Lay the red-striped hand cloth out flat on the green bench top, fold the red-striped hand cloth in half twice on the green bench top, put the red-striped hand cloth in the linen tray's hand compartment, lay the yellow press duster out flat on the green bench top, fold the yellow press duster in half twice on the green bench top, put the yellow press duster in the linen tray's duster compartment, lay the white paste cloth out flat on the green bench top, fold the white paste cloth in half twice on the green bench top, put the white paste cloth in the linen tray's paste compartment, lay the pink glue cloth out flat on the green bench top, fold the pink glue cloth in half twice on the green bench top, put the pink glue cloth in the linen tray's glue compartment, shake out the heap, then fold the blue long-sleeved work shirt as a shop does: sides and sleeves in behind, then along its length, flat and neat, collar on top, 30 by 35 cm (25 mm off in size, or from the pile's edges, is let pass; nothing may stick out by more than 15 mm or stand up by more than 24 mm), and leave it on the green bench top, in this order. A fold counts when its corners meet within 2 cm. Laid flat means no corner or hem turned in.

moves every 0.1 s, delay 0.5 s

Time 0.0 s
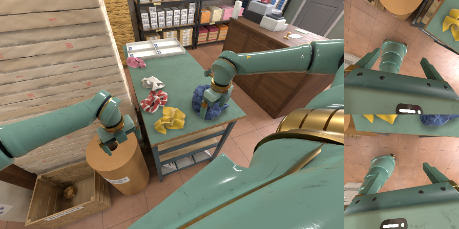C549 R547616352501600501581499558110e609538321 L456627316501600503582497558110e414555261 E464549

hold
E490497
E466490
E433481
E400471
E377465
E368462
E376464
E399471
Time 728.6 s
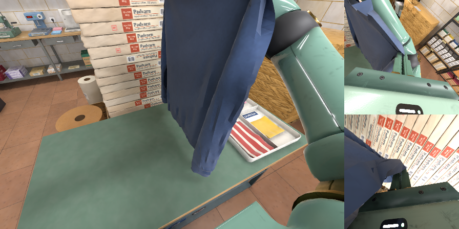C542 R497498416459530586433426494003e564520330 L539497325546546576589481458003e451500270 E475542

hold
hold
hold
hold
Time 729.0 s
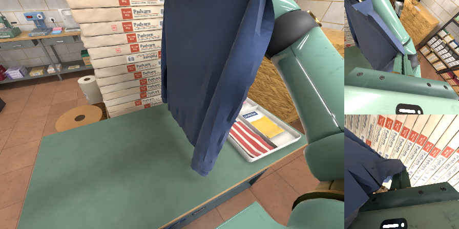C542 R497498416459530586433426494003e564520330 L539497325546546576589481458003e451500270 E475542

hold
hold
hold
hold
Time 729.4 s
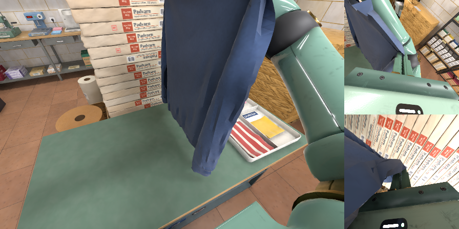C542 R497498416459530586433426494003e564520330 L539497325546546576589481458003e451500270 E475542

R498511499500500500500 L499511498499501500500
R496524498 L497524497497501500500
R496531499499500499500 L496530497496502500500
R496532499 L496530497496502500500
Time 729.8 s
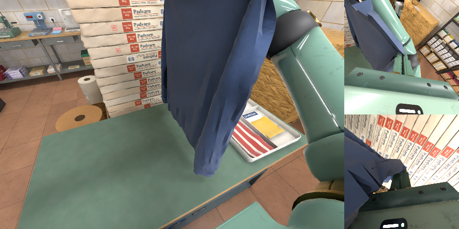C542 R497498416459530586433426494003e564520330 L539497325546546576589481458003e451500270 E475542

R496532498499500500500e509512502 L496531496496502500500
R495530498499500500500 L495530495496502500500
R489527495498499500500 L488527493495502500500
R480525491498498500500 L481524491494502500500
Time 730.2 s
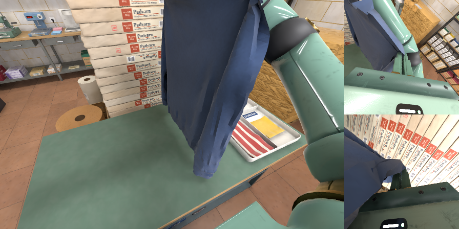C542 R496506416459531586432427494003e567525331 L538505325547548574588479458003e448503272 E475542

R476524489498498500500 L477523490493502500500
R476523488499498500500 L477523489493502501500
R478523489499498501500 L477524488493502501500
R477524490498497501500 L478526488493502501500
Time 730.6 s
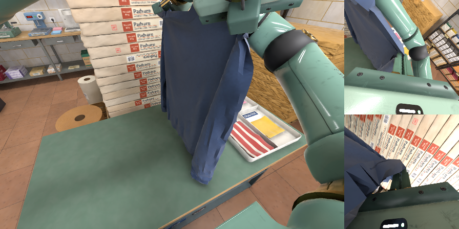C542 R494518415459534585432427496003e569530331 L535518324548552570587477457003e442509274 E475542

R476524490498497501500 L478526488493502501500
R475525488498498500500 L477526487493502501500
R476524488499498500500 L477525487493502501500
R477525488499498501500 L478524488493502501500
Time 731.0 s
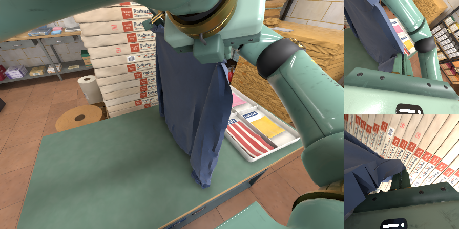C542 R486527411456536583432427496003e568533332 L527527320550558565587473458003e435513275 E475542

R478525489498497501500 L479524488493502501500
R478525489498497501500 L479525488493502501500
R478523490 L478525489493502501500
R477523490499498500500 L477524489493502500500
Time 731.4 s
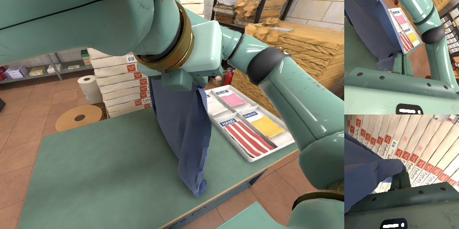C542 R476538406453538580433426496003e564537333 L517538315550564558586470458003e424519274 E475542

R477523490498497500500 L477523488493502500500
R477524489498497501500 L477523488494502501500
R478524488499498501500 L478524488494501501500
R479524488498498500500 L479524488494501501500
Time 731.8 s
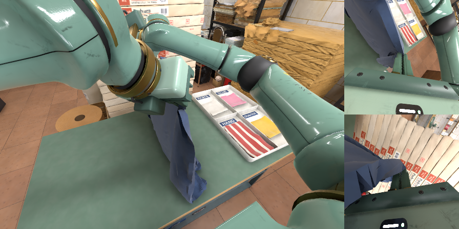C542 R466549402450540577434425495003e559542333 L508549311551570550585468459003e414525272 E475542

R478523489498498500500 L479524488495501502500
R477524490498497501500 L478524489495501502500
R477525489498497501500 L478524489495501501500
R478526489498497500500 L478525489495501501500e484521484
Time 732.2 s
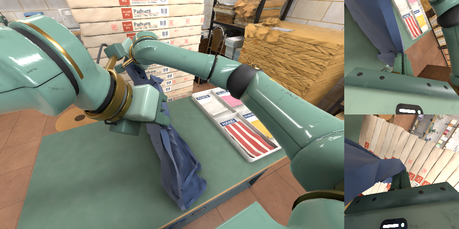C542 R455561397447542574434425495003e551549333 L497561306551575541585464460003e402534266 E475542

R478525489499498500500 L478524489495501502500
R478525488499498501500 L478523489495501502500
R478524488498497501500 L477523488495501501500
R477524489498497501500 L477524487495501501500
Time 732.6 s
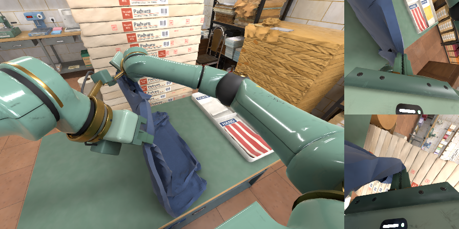C542 R446572392443544570435424495003e544553331 L487571301550579535585463462003e395541260 E475542

R477523489498497500500 L477525488495501501500
R478523489498497500500 L477526489495501502500
R478523490498498501500 L478525489495501502500
R478524490498498501500 L479524489495501502500
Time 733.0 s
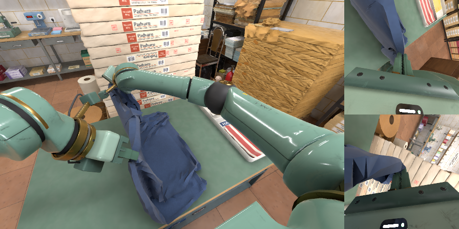C542 R438581388441545567436424495003e539557329 L479581297549582530585463463003e390547254 E475542

R478524489498497500500 L479524489495501501500
R480522489498498500500 L480522490496501501500
R488514493499499501500 L487513493497501501500
R496505497
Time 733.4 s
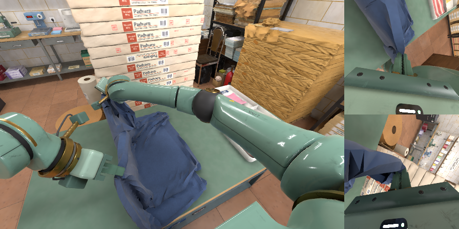C542 R428592384438548562436423495003e530561325 L469592293548585523585462465003e384553245 E475542

L501500499
hold
hold
hold
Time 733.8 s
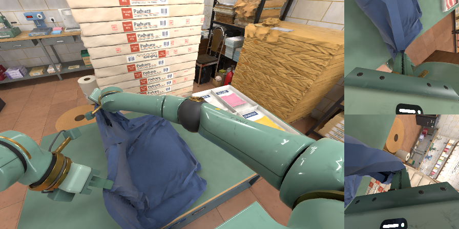C542 R419602379436549559437423496003e520564319 L460601289547587517585461466003e380558236 E475542

hold
hold
hold
hold
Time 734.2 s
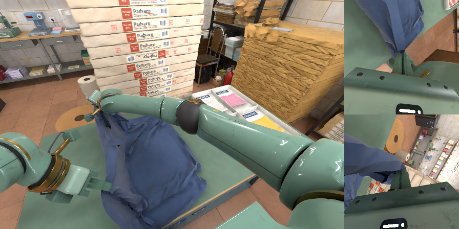C542 R419602379436549559437422496003e519565318 L460602288546587517586461466003e379558235 E475542

hold
hold
hold
hold
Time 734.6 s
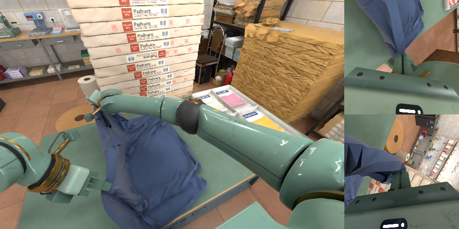C542 R419602379436549559437422496003e519565318 L460602288546587517586461466003e379558235 E475542

hold
hold
hold
hold
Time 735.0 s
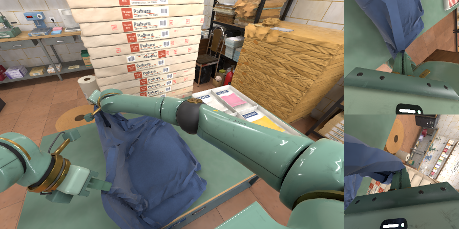C542 R419602379436549559437422496003e519565318 L460602288546587517586461466003e379558235 E475542

hold
hold
hold
hold
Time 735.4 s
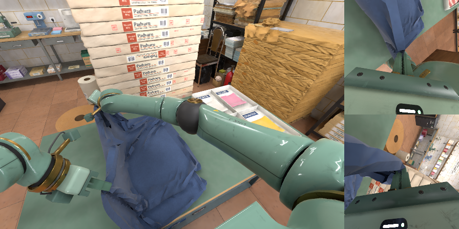C542 R419602379436549559437422496003e519565318 L460602288546587517586461466003e379558235 E475542

hold
hold
hold
hold
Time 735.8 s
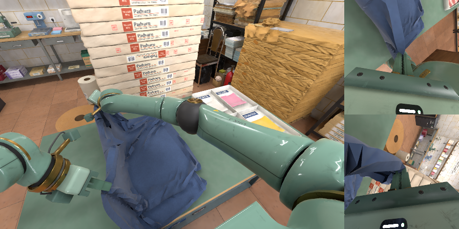C542 R419602379436549559437422496003e519565318 L460602288546587517586461466003e379558235 E475542

hold
R500498500 L500499500
Re501499503 Le500504501
Re503503506 L501498499e499505502
Re504507507 Le498506503
Re504509508 Le497505504
R501498500e504511508 Le497506505
Re504512509 Le497507505
R500497500e504512509 Le497507506
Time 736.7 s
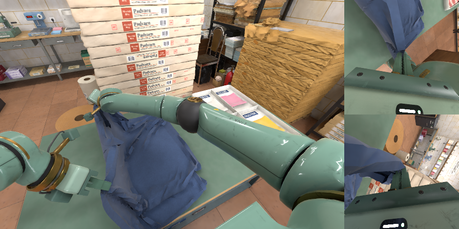C542 R419600379436549559437422496003e519563319 L460600288546587517585461466003e379557235 E475542

Re503512509 Le497507506
Re502512509 Le497507506
Re502512509 Le497507506
R500499500e502513509 Le497508506
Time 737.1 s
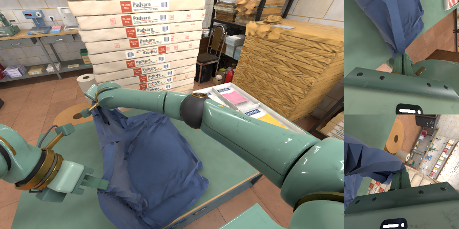C542 R419594377436549559437422496003e522561320 L461594287546587517586461466003e379553235 E475542

Re501513509 Le498508506
R500499500e501512508 Le498508506
Re501510507 Le498506505
Re500508506 L500500499e498505504
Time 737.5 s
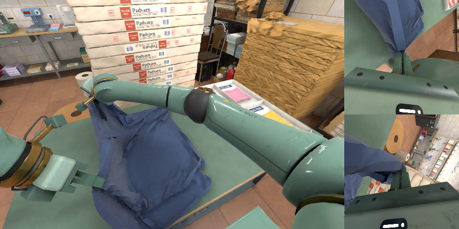C542 R421586375436549559437422496003e524557322 L462585284546587517586461466003e379548235 E475542

R500499500
R500500500e499504502 L501501500e499503502
hold
L501500499
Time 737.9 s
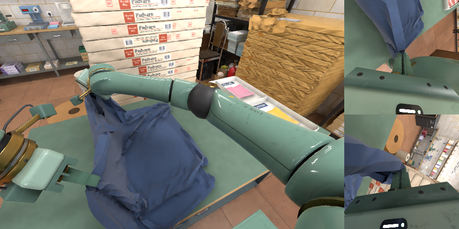C542 R422576372436549559437422496003e527555323 L463576281546587517586461466003e379542236 E475542

L500499499
hold
hold
hold
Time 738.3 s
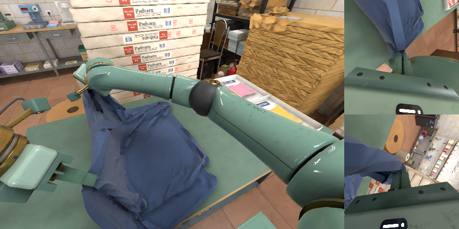C542 R422574371436549559437422496003e527553323 L464573280546587517586461466003e380540236 E475542

hold
hold
R501499500 L502500500 B500501500
R502499501 L503500500
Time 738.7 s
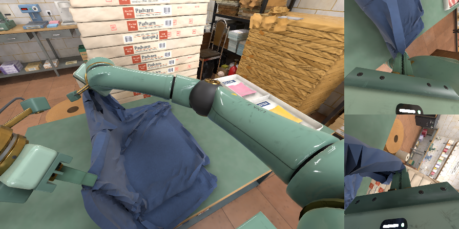C542 R422573371436549559437422496003e527553323 L464573280546587517586461466003e380540236 E475542

R503499501 L503499500 B500503500
R504499501 L504499501 B500504500
R504500502 L504500501 B500504500
R505500503 L505500501 B500505500
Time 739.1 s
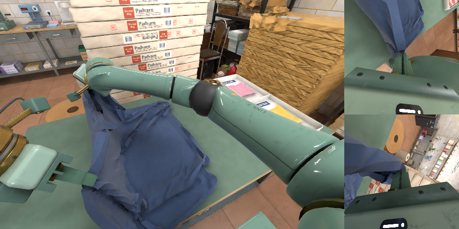C542 R422574371436549559437422496003e527553323 L464573280546587517586461466003e380540235 E475542

R506500503 L506499502 B500506500
R506499502 L506499502 B500507500
R507499502 L507500502 B500508500
R508499504 L509500502 B500509500
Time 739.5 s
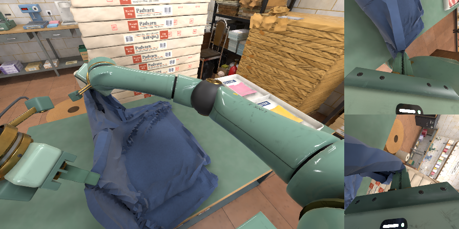C542 R424573372436549559437422496003e529554324 L465573281546587517586461466003e381540237 E475542

R509499504 L509499503 B500509500
R509499504 L510499504 B500510500
R510499505 L511499504 B500511500
R510500504 L511499504 B500512500
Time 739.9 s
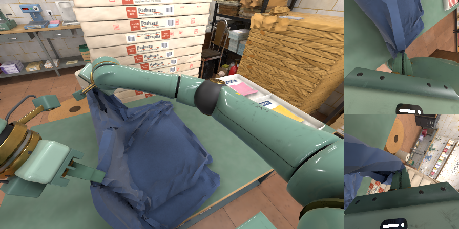C542 R427574373436549559437422496003e531554325 L468573282546587517586461466003e382540240 E475542

R511500504 L511500504 B500512500
R512499506 L512500504 B500513500
R513499506 L513499505 B500514500
R513499506 L513499505 B500514500
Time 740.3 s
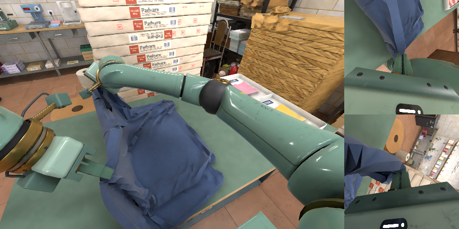C542 R430573375436549559437422496003e535554326 L472573284546587516586461466003e385539245 E475542

R513499505 L513500505 B500514500
R514500506 L514499506 B500515500
R515500507 L515499506 B500516500
R514499506 L515499505 B500516500
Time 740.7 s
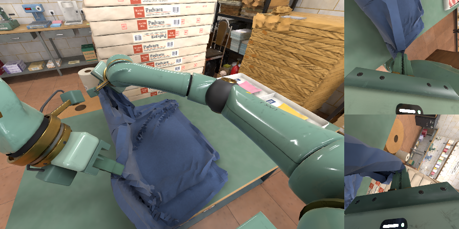C542 R436573377436549559437422496003e540555328 L477573287546587517586461466003e388538250 E475542

R515499507 L515499505 B500517500
R515500507 L516499506 B500517500
R515500507 L516500506 B500517500
R516499507 L516500506 B500517500
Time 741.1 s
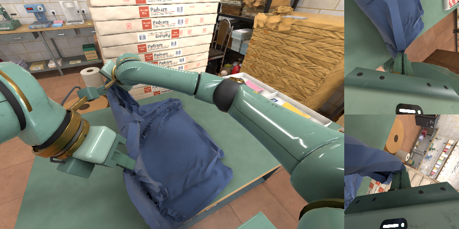C542 R441574380435549559437422496003e545555329 L483573289546587516586461466003e393537255 E475542

R516499507 L516499506e514503512 B500517499
R516499507 L516499506 B500518500
R516499507 L517499507 B500518500
R515499507 L516499507 B500518500
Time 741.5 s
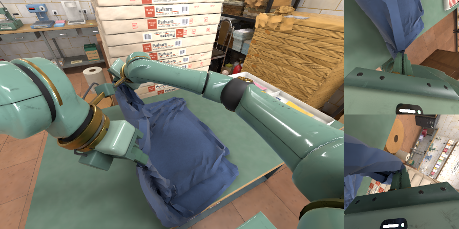C542 R448574383436549559437422496003e551555330 L489573292546587516586461466003e399536260 E475542

R516499507 L517499506 B500518500
R517499507 L517499506 B500517500
R516499507 L516500506 B500517500
R516499507 L516500507 B500518500
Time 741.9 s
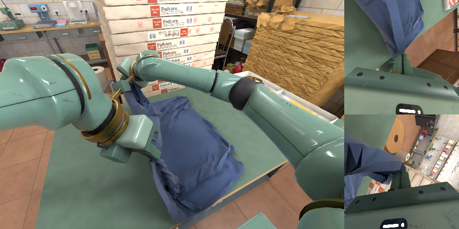C542 R455573386436549559437422496003e557555330 L496573295546587516586461466003e405536265 E475542

R515499507 L516499506 B500518500
R515499507 L515499506 B500517500
R516499507 L516499506 B500517500
R516499507 L516499506 B500516500
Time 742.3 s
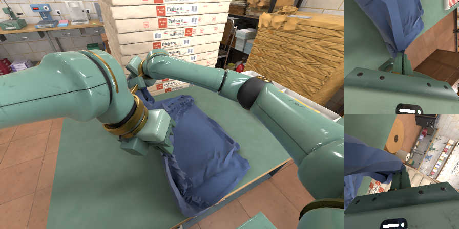C542 R462573389436549559437422496003e563555330 L503573298546587516586461466003e411535269 E475542

R514500507 L515499506 B500516499
R514500506 L514499506 B500516500
R514499506 L514499505 B500516500
R513499506 L514499505 B500515500
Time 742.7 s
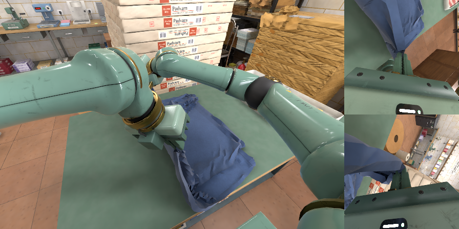C542 R468573392436549559437422496003e568555331 L509573301546587516586461466003e417535272 E475542

R513499506 L513500505 B500514500
R513499505 L513500505 B500513500
R512499505 L512499504 B501513500
R511500505 L512499504 B501513500
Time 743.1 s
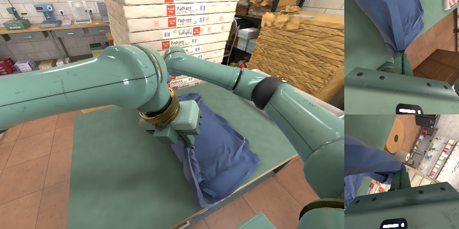C542 R474573395435549559437422496003e572554329 L516573305546587516586461466003e424534275 E475542

R510500505 L511499504 B500512500
R510499505 L510499504 B500511500
R510498504 L510499503 B500511500
R509499504 L509500503 B500510500
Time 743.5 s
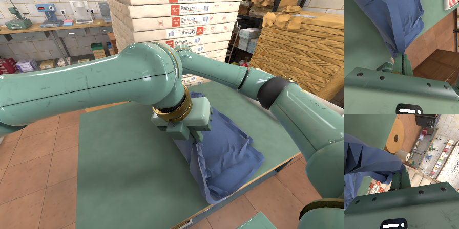C542 R480573398435549559437422496003e576554329 L521573307546587516586461466003e429534277 E475542

R508500503 L508500502 B500509500
R508500503 L508499502 B500508500
R507499503 L507499502 B500507500
R505499502 L506499502e506505502 B500507500
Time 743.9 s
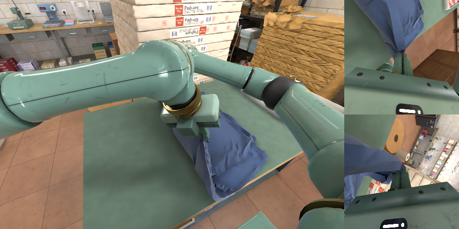C542 R484573400436549559437422496003e578554329 L525573309546587517586461466003e433534278 E475542

R504499502e502497500 L505499501 B500506500
R504499501 L504500501 B500505500
R504498501 L504499501 B500504500
R504500501 L504500500 B500503500
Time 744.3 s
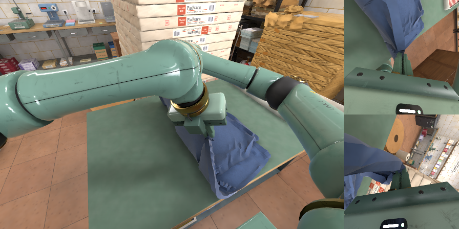C542 R487573401436549559437422496003e581553328 L528573311546587517586461466003e437534279 E475542

hold
R501499501 L501499500 B500501500
hold
hold
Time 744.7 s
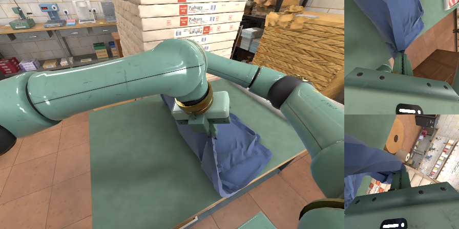C542 R489573402436549559437422496003e582552328 L530573311546587516586461466003e439535279 E475542

hold
hold
hold
R500499499
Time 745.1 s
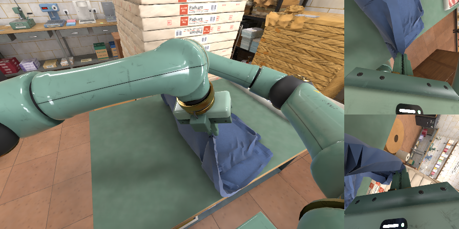C542 R490574402436549559437422496003e582553327 L531573312546587517586461466003e440535279 E475542

hold
hold
hold
hold
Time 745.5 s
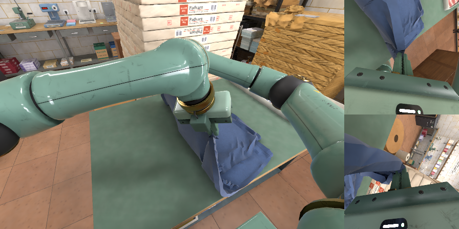C542 R490573402436549559437422496003e582553327 L531573312546587517586461466003e440535279 E475542

hold
hold
hold
hold
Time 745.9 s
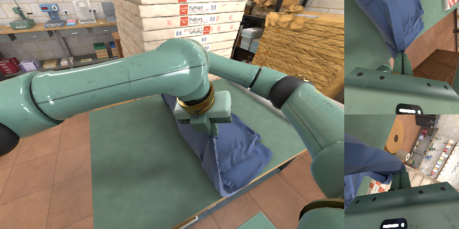C542 R490573402436549559437422496003e582553327 L531573312546587517586461466003e440535279 E475542

hold
hold
hold
hold
